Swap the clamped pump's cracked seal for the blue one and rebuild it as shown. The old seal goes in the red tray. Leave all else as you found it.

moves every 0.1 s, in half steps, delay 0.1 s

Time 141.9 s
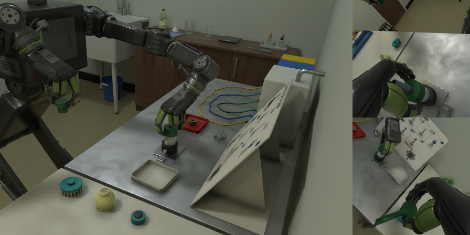C527 R431585428499600500598501479031t515523624i523567626m506569625r490543556l478542551e351562387 L504619460500600500584500554057t514489624i524417626m506417625r490459559l478459553e487567532

Lr500500503l500500502
Lr500500502l500500502
Lr500500502
Lr500500502
Lr500500502l501500501
L499498502500490500500l501500501e504496512
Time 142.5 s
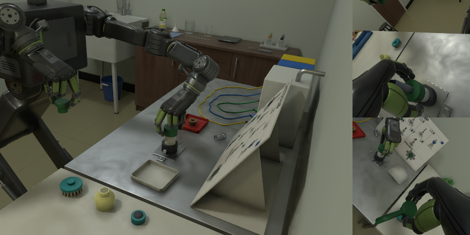C527 R431585428499600500598501479030t515523624i524568626m506569625r490543556l478542551e351562387 L504619459500600500584500554057t515489624i524417626m506417625r490460565l478460558e487567532

L501498503501474498500e514492534
L501498504501450498500l500500501
L499496504498426499500
L499496504497414501500
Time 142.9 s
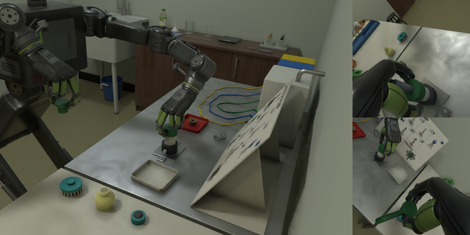C527 R431585428500600500598501479030t515523624i524568626m506569625r490543556l478542551e352563387 L504619459501600501565499576057t515489624i524417626m506417625r490460566l479460559e492566545

L499496504497414501500e513470572
Re498502499 L497498501498420499500
L497498501500428500500
L497496501497434501500
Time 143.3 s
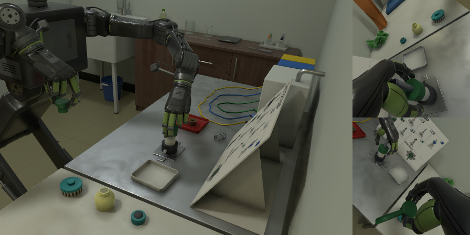C527 R431585428500600500598501479030t515523624i524568626m506569625r490543556l478542551e352563387 L504619460501600501509499600057t515489624i524417626m506417625r490460566l478460559e494557556

L497500503499436502500e499470502
L499496502500434500500e500500500
L499496502500432500500e502528494
L499498502500424500500
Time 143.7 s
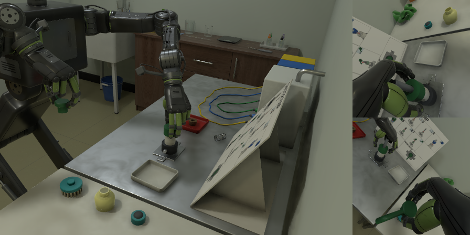C527 R431585428499600500598501479030t515523624i524568626m506569625r490543556l478542551e352563387 L504619460500600501455499589057t515489624i524417626m506417625r490460566l478460559e494556557

L500498500500414500500
L500498500501408498500
L500498500501404498500
L499498502500404500500e484504418
